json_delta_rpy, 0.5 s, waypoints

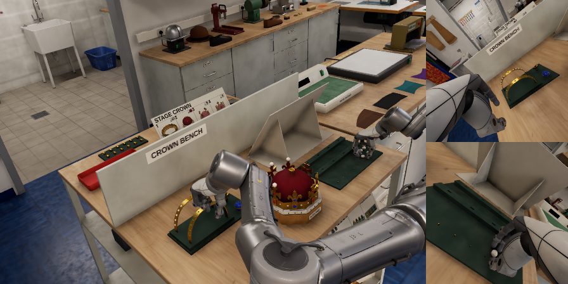R 544 -400 884, 0 0 -100, 100 0 0, 20, tips 16 32 134, 26 69 135, 7 68 135, -11 43 71. L 569 424 1101, 0 0 -100, -100 0 0, 16, tips 15 -28 134, 17 -73 135, 7 -47 80, -11 -44 71. Base. Camera -81 898 1797, 68 -53 -50, -66 -74 -11

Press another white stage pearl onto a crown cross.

{"right": {"position": {"x": -1.1, "y": -0.2, "z": 0.3}, "rotation": {"roll": 0.1, "pitch": -0.1, "yaw": 0.0}, "grip": 0.12, "thumb": {"thumb_x": 1.0, "thumb_y": 3.0, "thumb_z": 0.0}, "index": {"index_x": 0.0, "index_y": -5.0, "index_z": 0.0}, "middle": {"middle_x": 0.0, "middle_y": -4.0, "middle_z": 0.0}, "ring": {"ring_x": 0.0, "ring_y": -0.2, "ring_z": -0.7}}, "left": {"position": {"x": -0.5, "y": 0.1, "z": 0.2}, "thumb": {"thumb_x": 0.1, "thumb_y": 0.3, "thumb_z": 0.1}, "index": {"index_x": -0.2, "index_y": -0.1, "index_z": 0.0}, "middle": {"middle_x": 0.1, "middle_y": -0.2, "middle_z": -0.7}, "ring": {"ring_x": 0.0, "ring_y": 0.0, "ring_z": -0.7}}}
